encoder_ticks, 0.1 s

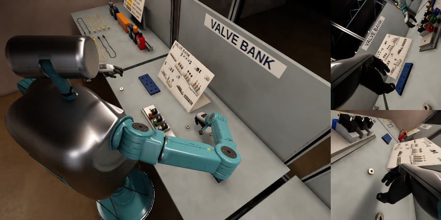R joints 55 67 -78 90 98 -33 -45, 463 -348 60, 7 -5 -100, 62 78 0, 33, tips 15 22 125, 24 71 126, 6 71 126. L joints 6 48 -7 111 80 -42 -53, 480 259 173, 50 -19 -84, -45 78 -44, 35, tips 15 -22 124, 24 -71 125, 7 -72 126. Torso joints 410. Base. Camera -153 -455 977, 53 30 -79, 50 -87 0
2672,2813,1156,3070,3165,1675,1538,33,15,22,125,24,71,126,6,71,126,2118,2594,1970,3315,2959,1572,1445,35,15,-22,124,24,-71,125,7,-72,126,410,0,0,2048

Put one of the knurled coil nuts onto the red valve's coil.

2638,2784,1216,2909,3335,1592,1342,32,15,23,125,24,70,126,6,71,126,2118,2594,1970,3315,2960,1572,1445,35,15,-22,124,24,-71,125,7,-72,126,410,0,0,2048
